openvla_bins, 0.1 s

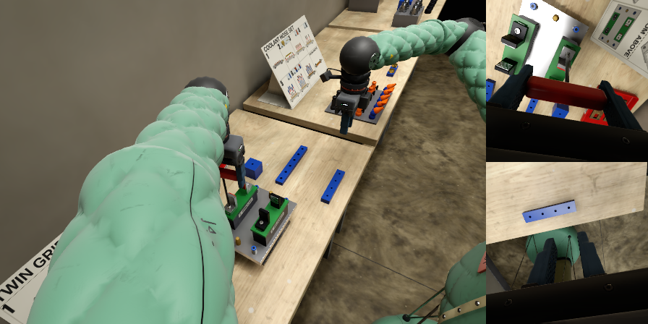R 300 -104 806, 11 72 69, 55 -62 56, 28. L -47 37 652, 10 71 70, -93 -18 32, 83. Base. Camera 738, -11 -71 -70

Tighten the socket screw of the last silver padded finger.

128 128 128 128 128 128 64 128 129 129 128 128 128 139 128 128 128
